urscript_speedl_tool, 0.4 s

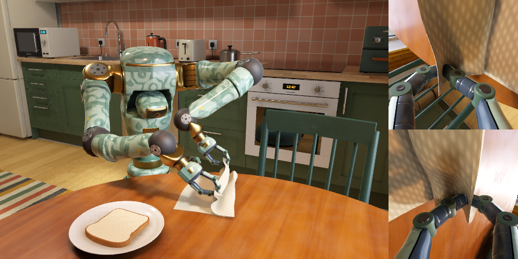R 46 374 701, 70 68 -20, 65 -73 -18, 0, tips 0 7 94, 0 13 95. L 85 371 875, 65 74 -20, -71 68 21, 0, tips 0 -6 94, 0 -11 95. Camera 417, 0 29 96, 100 0 0

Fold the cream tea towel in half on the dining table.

speedl(in_tool([0.000, 0.011, 0.000, 0.00, 0.00, 0.00]), a=5) # right
rq_move(255) # right
set_thumb([0.000, 0.000, 0.000]) # right
set_index([0.000, 0.000, 0.000]) # right
speedl(in_tool([0.001, -0.028, -0.013, -0.07, 0.00, 0.01]), a=5) # left
rq_move(255) # left
set_thumb([0.000, 0.000, 0.000]) # left
set_index([0.000, 0.000, 0.000]) # left
